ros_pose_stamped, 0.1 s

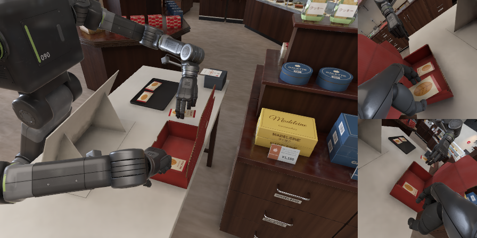R 480 -196 941, 0 10 -99, 3 99 10, 25, tips 15 19 124, 15 74 125, 6 44 75, -10 40 66, -22 39 60. L 477 121 949, -3 0 -100, -12 99 0, 44, tips 15 -18 124, 23 -77 125, 6 -77 125, -10 -42 56, -22 -42 51. Base. Camera 667 -560 1470, -22 75 -62, 96 29 1
right_pose: {position: {x: 0.4803, y: -0.1955, z: 0.9406}, orientation: {x: 0.014, y: 0.999, z: 0.052, w: 0.001}}
right_gripper: {position: 0.0250}
right_thumb: {thumb_x: 0.0153, thumb_y: 0.0190, thumb_z: 0.1240}
right_index: {index_x: 0.0150, index_y: 0.0742, index_z: 0.1251}
right_middle: {middle_x: 0.0060, middle_y: 0.0438, middle_z: 0.0745}
right_ring: {ring_x: -0.0101, ring_y: 0.0402, ring_z: 0.0663}
right_little: {little_x: -0.0216, little_y: 0.0385, little_z: 0.0598}
left_pose: {position: {x: 0.4767, y: 0.1211, z: 0.9485}, orientation: {x: 0.062, y: -0.998, z: 0.001, w: 0.017}}
left_gripper: {position: 0.0444}
left_thumb: {thumb_x: 0.0148, thumb_y: -0.0176, thumb_z: 0.1239}
left_index: {index_x: 0.0232, index_y: -0.0771, index_z: 0.1252}
left_middle: {middle_x: 0.0064, middle_y: -0.0769, middle_z: 0.1250}
left_ring: {ring_x: -0.0104, ring_y: -0.0423, ring_z: 0.0558}
left_little: {little_x: -0.0222, little_y: -0.0417, little_z: 0.0507}
base: {forward: 0.0000, left: 0.0000, turn_left: 0.000}

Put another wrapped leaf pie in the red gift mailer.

right_pose: {position: {x: 0.4803, y: -0.1957, z: 0.9406}, orientation: {x: 0.014, y: 0.999, z: 0.053, w: 0.001}}
right_gripper: {position: 0.0254}
right_thumb: {thumb_x: 0.0154, thumb_y: 0.0187, thumb_z: 0.1244}
right_index: {index_x: 0.0148, index_y: 0.0741, index_z: 0.1251}
right_middle: {middle_x: 0.0059, middle_y: 0.0445, middle_z: 0.0751}
right_ring: {ring_x: -0.0102, ring_y: 0.0405, ring_z: 0.0655}
right_little: {little_x: -0.0211, little_y: 0.0391, little_z: 0.0594}
left_pose: {position: {x: 0.4879, y: 0.0746, z: 0.9276}, orientation: {x: 0.014, y: -1.000, z: 0.002, w: 0.009}}
left_gripper: {position: 0.0299}
left_thumb: {thumb_x: 0.0152, thumb_y: -0.0272, thumb_z: 0.1224}
left_index: {index_x: 0.0228, index_y: -0.0724, index_z: 0.1246}
left_middle: {middle_x: 0.0062, middle_y: -0.0719, middle_z: 0.1243}
left_ring: {ring_x: -0.0106, ring_y: -0.0425, ring_z: 0.0556}
left_little: {little_x: -0.0218, little_y: -0.0416, little_z: 0.0505}
base: {forward: 0.0000, left: -0.0001, turn_left: 0.000}
